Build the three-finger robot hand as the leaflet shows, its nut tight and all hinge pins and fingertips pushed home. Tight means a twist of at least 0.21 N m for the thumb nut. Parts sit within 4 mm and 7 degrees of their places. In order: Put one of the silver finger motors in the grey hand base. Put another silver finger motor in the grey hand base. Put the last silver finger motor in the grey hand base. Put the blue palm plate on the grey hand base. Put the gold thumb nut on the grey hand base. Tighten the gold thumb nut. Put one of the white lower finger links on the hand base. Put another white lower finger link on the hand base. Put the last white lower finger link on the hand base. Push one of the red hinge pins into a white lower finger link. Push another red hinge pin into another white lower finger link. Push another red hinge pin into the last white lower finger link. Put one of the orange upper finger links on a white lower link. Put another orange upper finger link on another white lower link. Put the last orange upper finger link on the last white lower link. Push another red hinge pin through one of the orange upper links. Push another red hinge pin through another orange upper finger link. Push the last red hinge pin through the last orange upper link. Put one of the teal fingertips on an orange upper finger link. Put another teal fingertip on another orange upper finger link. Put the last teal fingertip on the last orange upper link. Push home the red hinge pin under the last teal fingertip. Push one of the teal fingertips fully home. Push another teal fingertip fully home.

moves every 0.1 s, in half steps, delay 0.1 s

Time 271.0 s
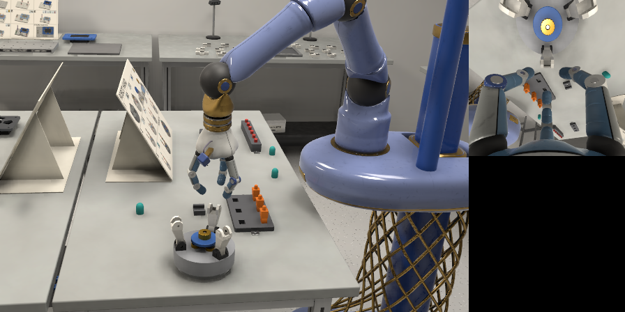C523 R493636526502600508430495571047t500468647i527516647m473516646e558536550

B520501500
B528502499
B529502499
B526501500
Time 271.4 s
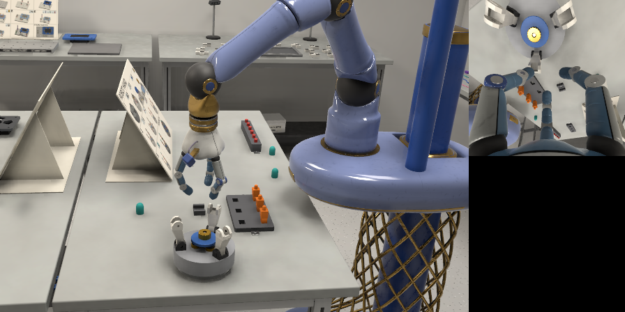C523 R483637524502600508430495571047t500468647i527516647m473516646e548536548

B517501500
hold
hold
hold
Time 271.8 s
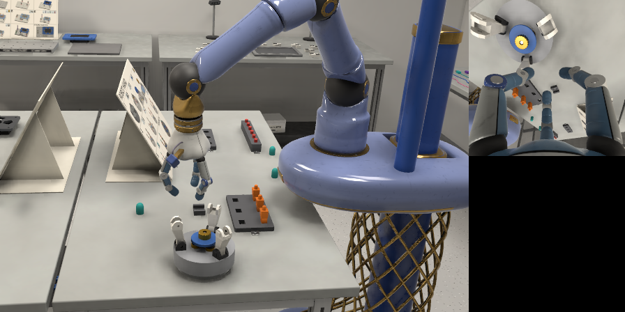C523 R479636523502600508430495571047t500468647i527516647m473516646e544536547

hold
hold
hold
R504500519502494496500t500502500i498499500m501499500
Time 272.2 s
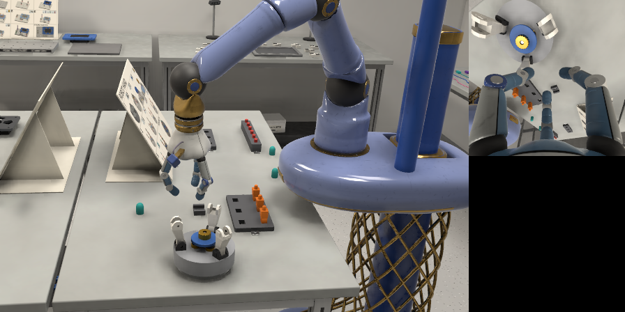C523 R479636523502600508430495571047t500468647i527516647m473516646e544536547

R509500539506488494500t500508500i493496500m506496500
R515502561508480490500t500513500i489494500m510494500
R521502578511472487500i490494500m510494500
R524502602514466480500t500507497i491495496m508495497
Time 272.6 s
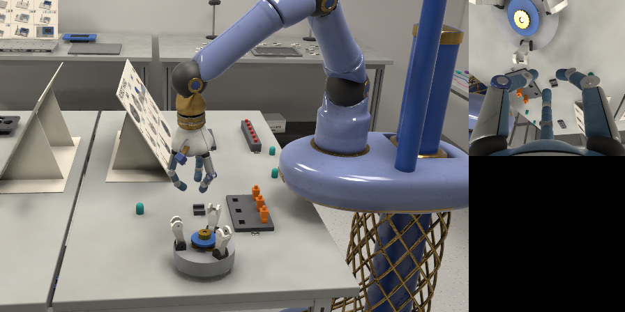C523 R482637535507599514421497561027t500479647i519511647m481511647e543533551

R528502621516462476500t500502500i498499500m501499500
R532502630517460474500t500503499i496497498m504498499
R534500634515458470500t500511496i487492494m513493494
R532502635514458468500t500501500i499499500m501500500
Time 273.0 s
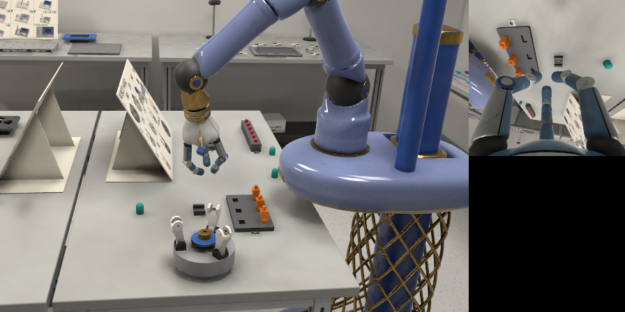C523 R488638561518594528407507536013t500485645i512507644m487507645e541529559

R530506631513460467500t500497502i504502502m497502502
R530510631513460467500
R529514634512460465500m497502502
R528516632509462464500t500499500e464516514
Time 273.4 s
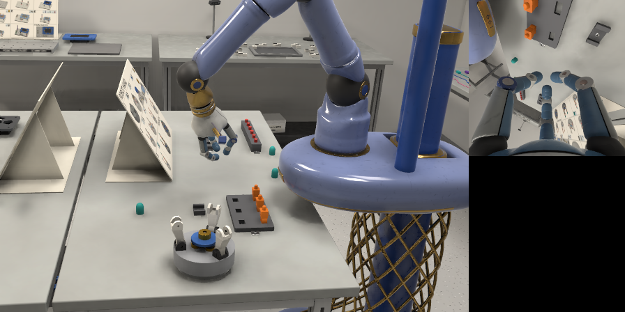C523 R495640588529586541404528509019t500482647i515508646m485509646e536529565

R527518631509464460500
R529516627507466461500
R532516628506466459500
R537518632505466457500
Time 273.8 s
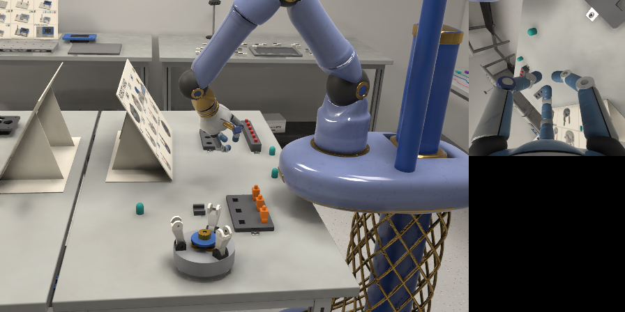C523 R502644615540575553417554488020t500482647i515509646m485509647e527533569

R535522633505468457500
R532524630502470457500
R531528629501470455500
R531532629501472455500
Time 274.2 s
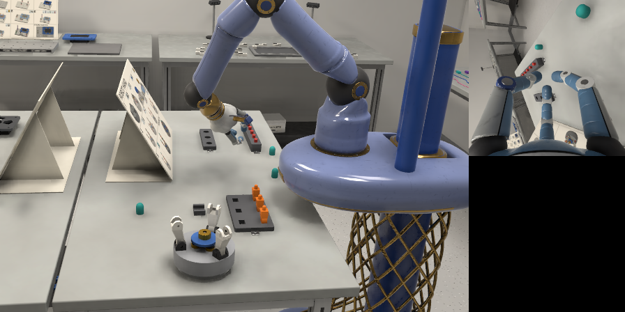C523 R509649642549560563442577473020t500482647i516509646m485509647e515542576

R533534625499476456500
R533540620500480461500
R528544609499484471500
R524546586500490481500
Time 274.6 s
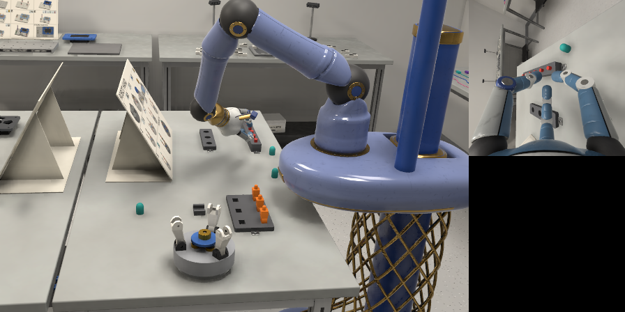C523 R517657666555546570470589465020t500482647i516509646m485509647e502558586

R521544562501494490500
R516536539
R512526523
R509514511
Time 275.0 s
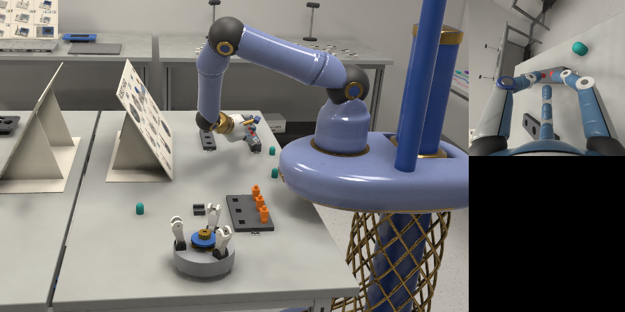C523 R520664676556543571475590465020t500482647i516509646m485509647e497567591

hold
R503500501
hold
hold
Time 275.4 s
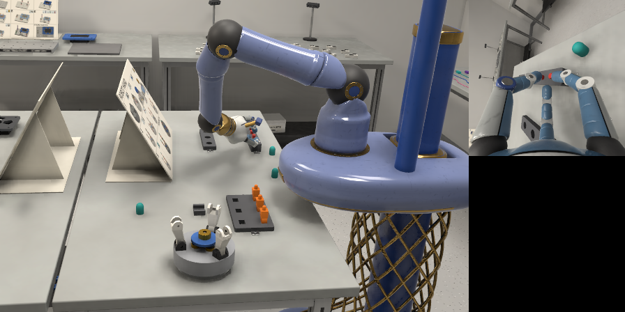C523 R521665677555543571475590465020t500482647i516509646m485509647e497568591

R500500500
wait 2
R506506506
R512512512
R513512513
R510508513
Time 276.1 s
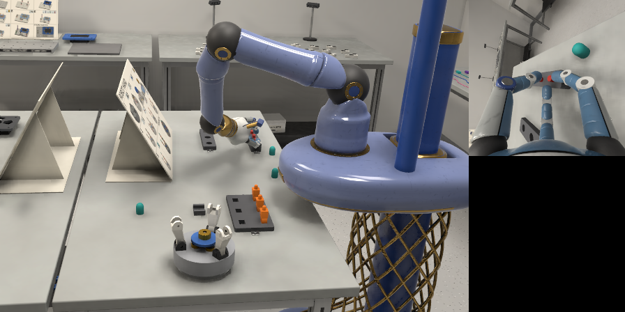C523 R523667678555543571475590465020t500482647i516509646m485509647e496570592

R508506509
R504504507
R502502503
R503502501
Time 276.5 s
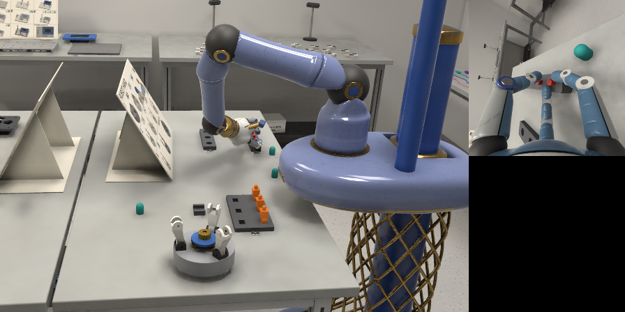C523 R524668680555543571475590465019t500482647i516508646m485508646e496571593

Ri500502500
Ri500502501
Rm499502501
Ri501503501m499503501
Rt500503500i498501501m502501501
R498504501t500505500i496499500m504499500
Rm505499500
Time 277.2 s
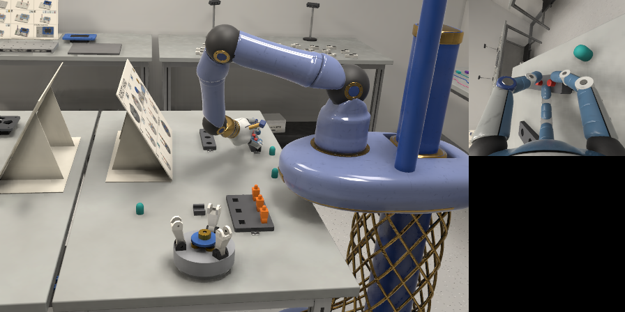C523 R524668680555543571475590465015t500484647i514507647m486507647e496572593

R501506502497500499500t500505500i495499500m505498500
Rt500505500i500501500m501501500
R501504502500500500500t500505500i500502500
R501502502t500505500
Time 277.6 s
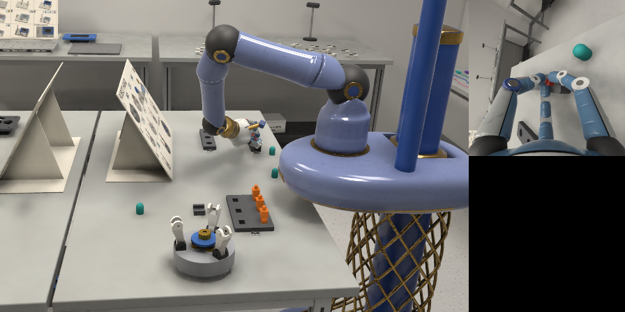C523 R524669680555544571475590464008t500491647i512504646m488504646e496572593

R500498500t500505500
R502494499t500501499i498502500m503502499
R502482499t500503497i493498497m508498497
R500466500t500506496i489495495m511495495
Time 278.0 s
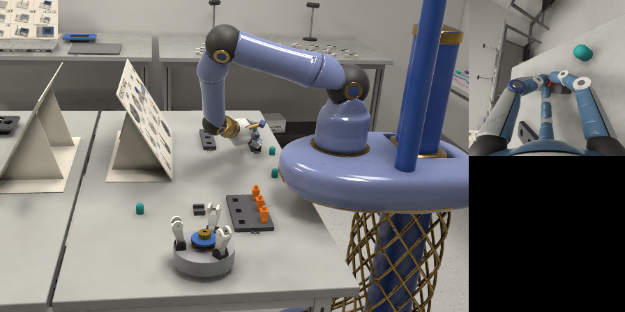C523 R524667680555543571475590464006t500494646i512506646m488506646e496570593

R500456500t500506496i488494494m512494494
R500452500t500505497i489496494
R498458501m511496494
R498468501t500504498
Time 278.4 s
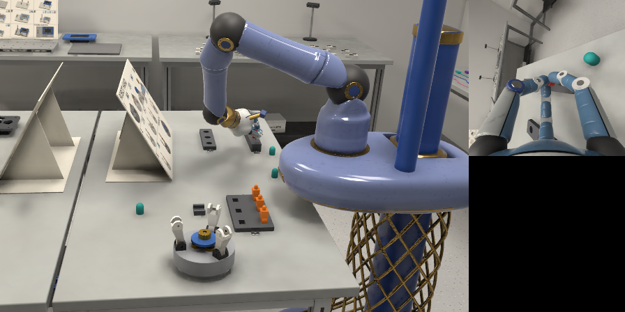C523 R524658680555544571475590464003t500495644i512505646m489504646e499562592

R500482500
R500490500
hold
R500498500
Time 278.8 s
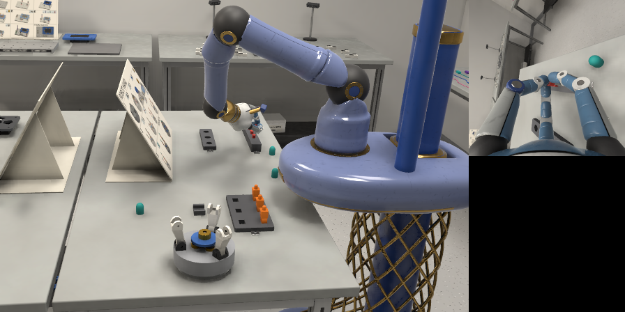C523 R524655680555543571475590464003t500495645i512505646m489504646e500560592

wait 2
R495500484492498495500
R490498464486496492500
R482498443477494488500
R477496427467492485500
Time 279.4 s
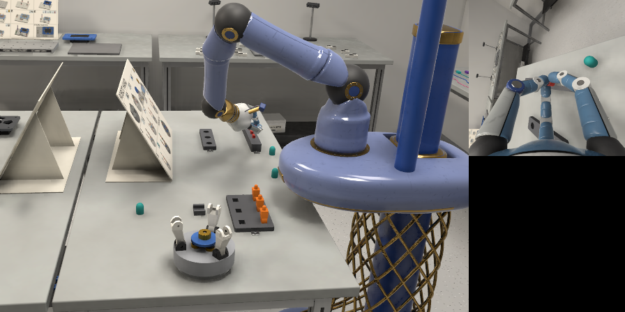C523 R523655675555546569479588458003t500495645i512505646m489504646e503555592

R472496407458488481500
R466494390452484478500i489497495m512497494
R460494379447482478500
R457494379444480480500
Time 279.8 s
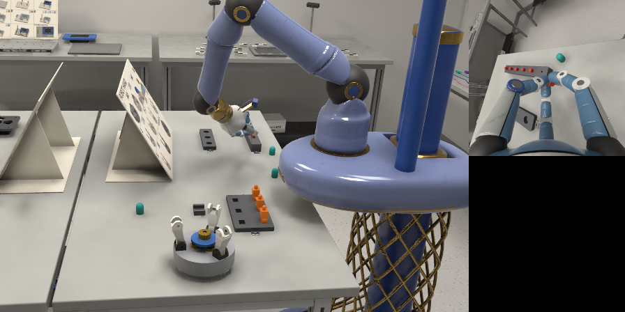C523 R516654654556558559497573432003t500495644i512505646m489504646e510544593

R455494378442478481500
R456496380441476484500
R455498378440472485500i488497494
R455498375441470487500
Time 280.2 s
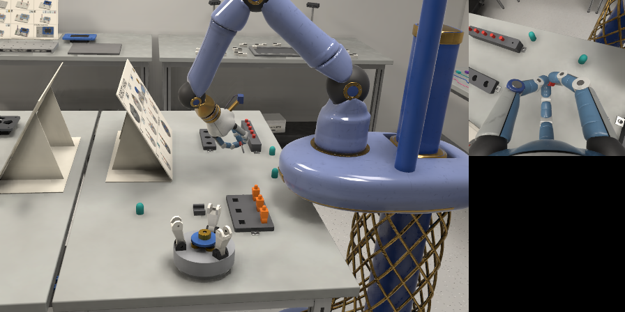C523 R508652628555571543518540410003t500496644i512505646m489505646e515538596

R455498375443470490500
R456498377443470495500e502498503
R457500379442468497500
R456500377443466499500
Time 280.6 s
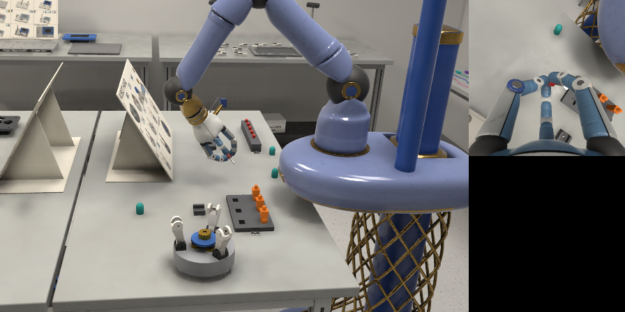C523 R499651603552582525541502409003t500496644i512505646m489505646e516537596

R458500376445464502500
R458500376445464505500
R457500374445464510500
R455502375446464511500
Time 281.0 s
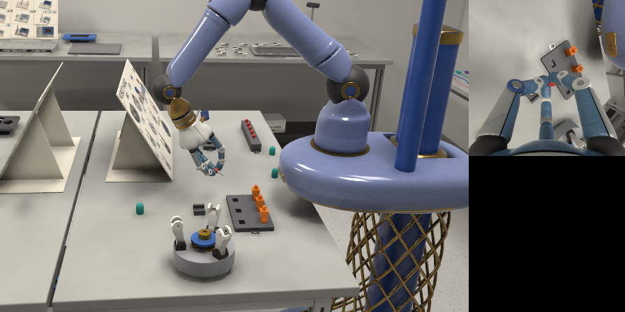C523 R490651577547588506563471428003t500496644i512505646m489505646e513540597

R457506374448462515500m513497494
R460508375449462516500
R461508377455466518500t500503499
R465508383464474517500
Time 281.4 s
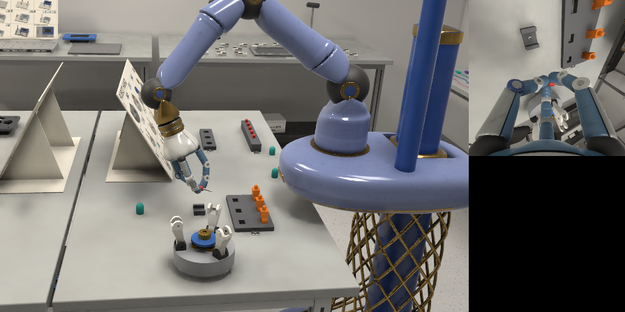C523 R482652551539591486582458462003t500496644i512505646m489505646e507547596

R472512395473482514500
R481516411483488510500t500503498
R496520439
R508524463495500503500
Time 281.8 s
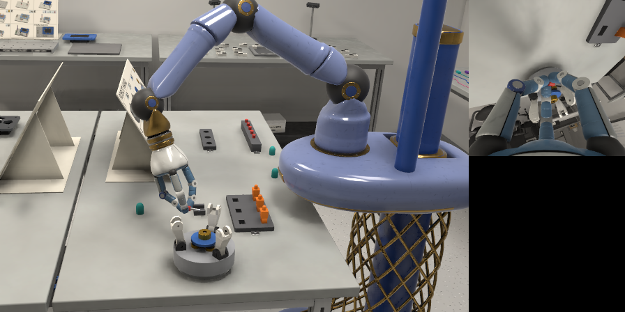C523 R477655531535591477589460479003t500496645i512505646m489505646e503554590

R516526481
R517522490
R515516493
Ri487498494m513497493
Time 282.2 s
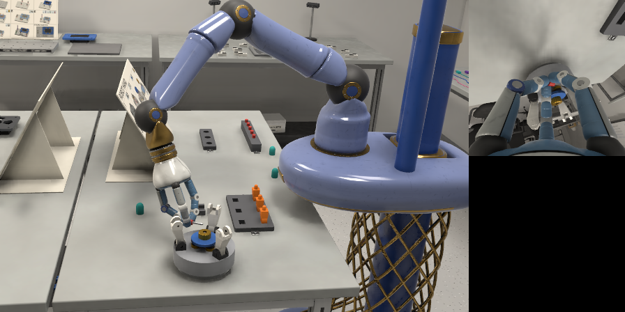C523 R480660527534591475590461480003t500496644i512505646m489505646e503556589

R502502499t500502499
hold
Ri488497494
hold
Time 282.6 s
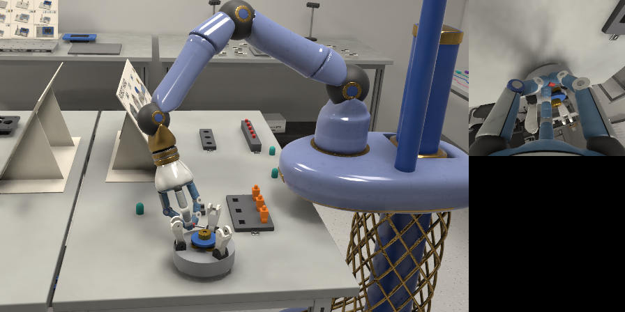C523 R481660527534591475590461480003t500496644i512505646m489505646e503556589

hold
R508500498501498502500
R516502495501498506500
R514500496
R506498499501500502500
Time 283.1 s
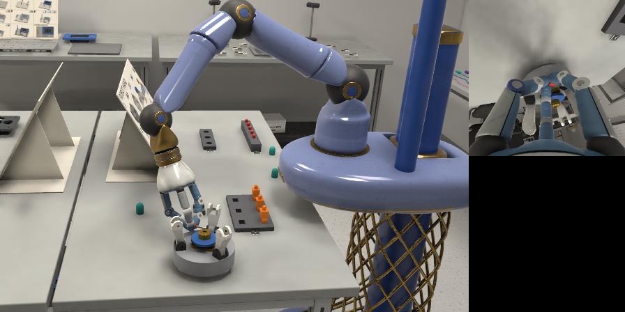C523 R483661526532592476591463480003t500496644i512505646m489505646e504554588

R502500499
hold
hold
hold
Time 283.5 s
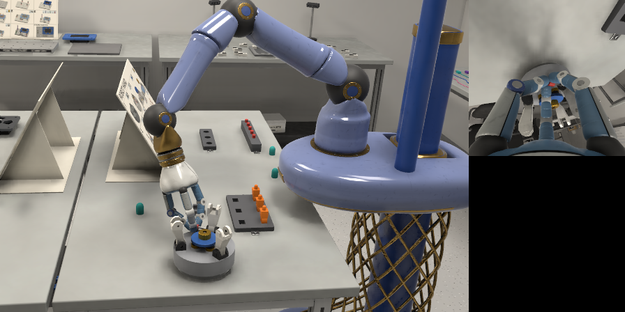C523 R483661526532592476591463480003t500496644i512505646m489505646e504554588

R505498497513500495500
R510498494525500492500
R511500491524498493500
R507500496512498497500
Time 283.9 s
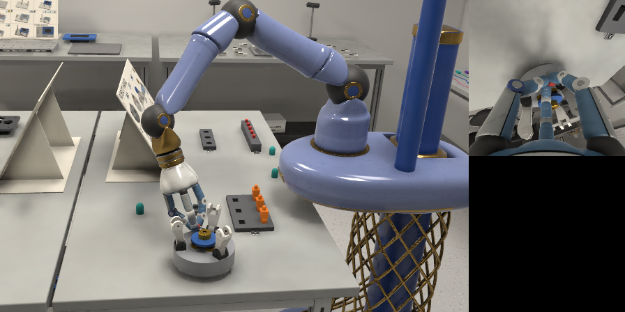C523 R484661525535593486589462476003t500496644i512505646m489505646e504555581

R503500501506500499500
R500500500
Ri487497494m513498494
hold
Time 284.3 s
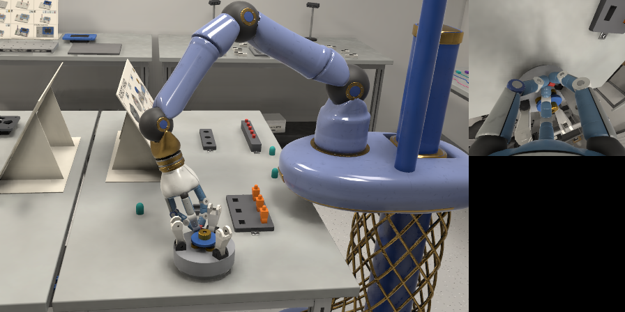C523 R485661525536593490589462475003t500496644i512505646m489505646e505555579

hold
Rt500501500i493499497m507499497
Rt500499500i499500500m500499500
Ri501500500m499500500
Rt500498500i501501500m499501500
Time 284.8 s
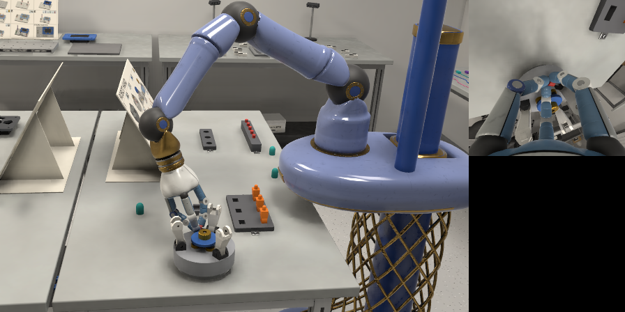C523 R485661525536593490589462475005t500495644i513506646m487505646e504555579

Rt500497500i502501499m499501499
Rt500496500i502502499m498502499
Rt500488502i504503500m496504500
Rt500486503
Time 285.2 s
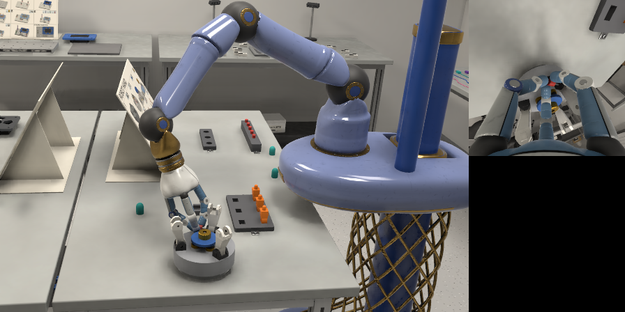C523 R485661525536593490589462475011t500492643i515507646m485507646e504555579

Rt500485503i501502501m498502501
Rt500485504m500500501
R493502504t500485504
R484498505t500499501m501500500
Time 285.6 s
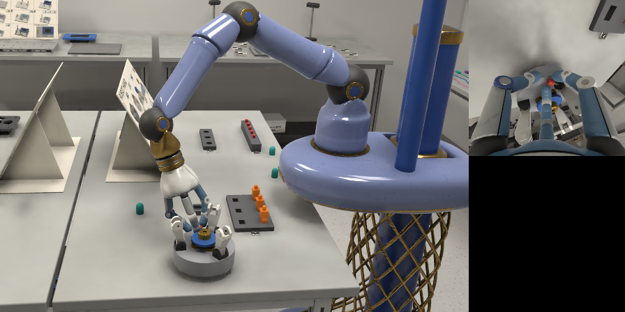C523 R484661525536593490589462475025t500476647i516509647m484509647e504556580

R478498511t500505500
R477502516t500507500
R485504521
R497502523
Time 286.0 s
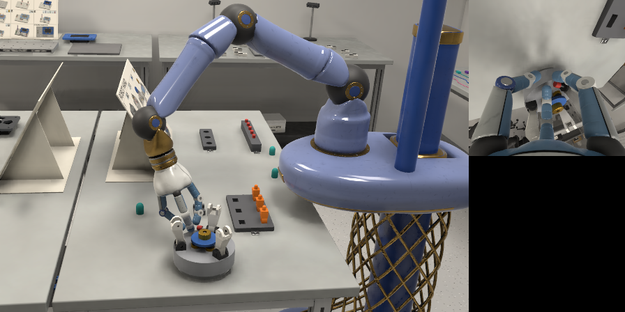C523 R480661528536593490589462475021t500481647i516509647m484509647e503557581

R508500516
R513500506e506488499
R514500496
R517500494
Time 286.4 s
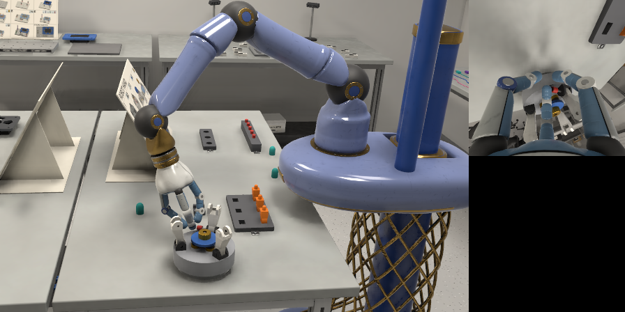C523 R482661530536593490589462475020t500482647i516509647m484509647e504555582

R517498494
R517498494
R514500496
R508500498
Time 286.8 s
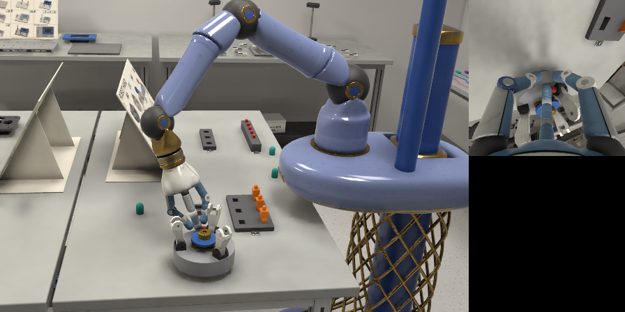C523 R486661529536593490589463475020t500482647i516509647m485508646e505554581

R504500500
hold
Rm500503501
Rm500504501
hold
Rm500505501
hold
R502494499m500506501
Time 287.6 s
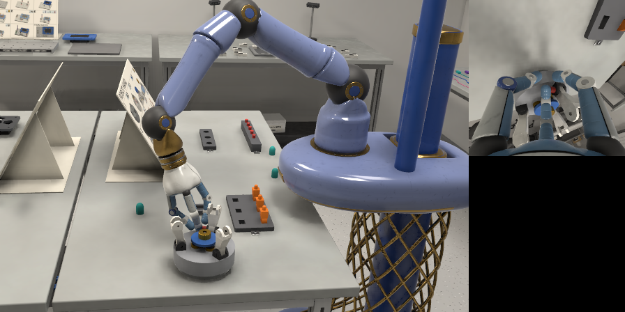C523 R486661529536593490589462475019t500482647i516509647m485507646e505553581

R498482501
R497474502m499506501
R497474502m499506501
R498482501m499500500
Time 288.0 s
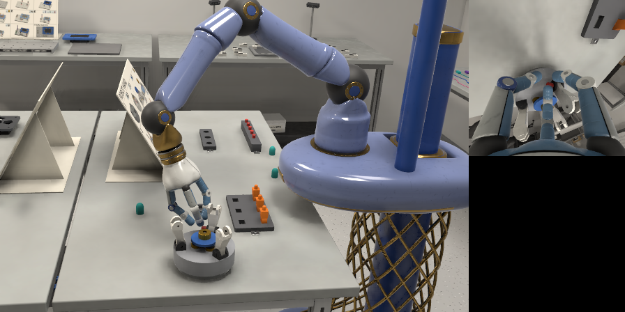C523 R485657529536593490589462475021t500482647i516509647m485512647e506551582

R498490501m500497500
hold
R500496500
R500498500
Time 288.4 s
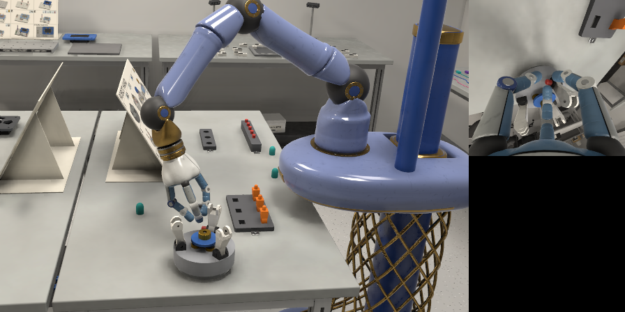C523 R485655529536593490589462475021t500482647i516509647m484510647e507551582

hold
hold
R500484500
R501466497
R499446498
